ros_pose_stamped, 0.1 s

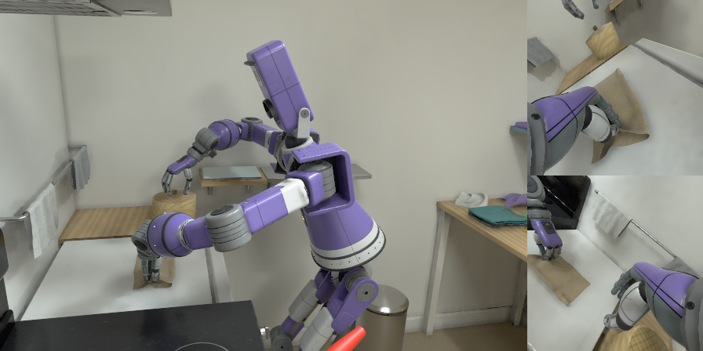R 462 -221 198, 8 3 -100, 96 27 9, 40, tips 14 19 124, 21 74 126, 4 74 126, -13 75 122. L 524 78 16, 0 0 -100, -14 99 0, 0, tips 12 -47 121, 20 -53 124, 4 -55 125, -13 -50 122. Base. Camera 380 1310 724, -15 -95 -29, -99 15 2
right_pose: {position: {x: 0.4623, y: -0.2212, z: 0.1978}, orientation: {x: 0.601, y: 0.798, z: 0.036, w: 0.025}}
right_gripper: {position: 0.0398}
right_thumb: {thumb_x: 0.0143, thumb_y: 0.0193, thumb_z: 0.1243}
right_index: {index_x: 0.0212, index_y: 0.0740, index_z: 0.1256}
right_middle: {middle_x: 0.0038, middle_y: 0.0741, middle_z: 0.1255}
right_ring: {ring_x: -0.0125, ring_y: 0.0747, ring_z: 0.1217}
left_pose: {position: {x: 0.5245, y: 0.0779, z: 0.0165}, orientation: {x: 0.070, y: -0.998, z: 0.000, w: 0.002}}
left_gripper: {position: 0.0000}
left_thumb: {thumb_x: 0.0117, thumb_y: -0.0471, thumb_z: 0.1211}
left_index: {index_x: 0.0204, index_y: -0.0528, index_z: 0.1242}
left_middle: {middle_x: 0.0037, middle_y: -0.0550, middle_z: 0.1246}
left_ring: {ring_x: -0.0125, ring_y: -0.0504, ring_z: 0.1217}
base: {forward: 0.0000, left: 0.0000, turn_left: 0.000}

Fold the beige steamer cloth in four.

right_pose: {position: {x: 0.4623, y: -0.2213, z: 0.1976}, orientation: {x: 0.601, y: 0.798, z: 0.036, w: 0.025}}
right_gripper: {position: 0.0395}
right_thumb: {thumb_x: 0.0145, thumb_y: 0.0192, thumb_z: 0.1243}
right_index: {index_x: 0.0212, index_y: 0.0735, index_z: 0.1255}
right_middle: {middle_x: 0.0038, middle_y: 0.0736, middle_z: 0.1255}
right_ring: {ring_x: -0.0125, ring_y: 0.0741, ring_z: 0.1216}
left_pose: {position: {x: 0.5251, y: 0.0739, z: 0.0235}, orientation: {x: 0.070, y: -0.998, z: 0.000, w: 0.001}}
left_thumb: {thumb_x: 0.0184, thumb_y: -0.0686, thumb_z: 0.1096}
left_index: {index_x: 0.0199, index_y: -0.0370, index_z: 0.1172}
left_middle: {middle_x: 0.0045, middle_y: -0.0469, middle_z: 0.1204}
left_ring: {ring_x: -0.0125, ring_y: -0.0512, ring_z: 0.1217}
base: {forward: -0.0001, left: -0.0003, turn_left: 0.000}
